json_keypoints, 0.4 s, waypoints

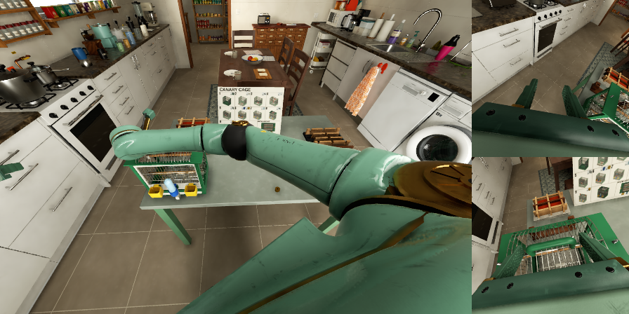R 649 -58 289, 68 -40 -62, -51 -86 1, 108. L 628 331 375, 82 0 -57, 0 -100 1, 50. Base. Head -33 47. Camera 103 -43 695, 57 -36 -74, -54 -84 0
{"right": {"points": [567.7, -10.1, 363.0, 681.2, -3.0, 288.3, 616.2, -113.7, 289.3]}, "left": {"points": [528.9, 330.7, 443.5, 627.8, 295.9, 375.7, 627.5, 365.6, 375.2]}, "base": [0.0, 0.0, 0.000], "head": [-0.568, 0.827]}

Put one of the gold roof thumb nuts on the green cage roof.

{"right": {"points": [560.8, -6.2, 371.7, 674.1, 0.6, 296.7, 608.9, -110.0, 298.0]}, "left": {"points": [528.4, 331.1, 443.1, 627.4, 296.2, 375.3, 627.1, 365.9, 374.8]}, "base": [-0.2, -0.1, 0.000]}
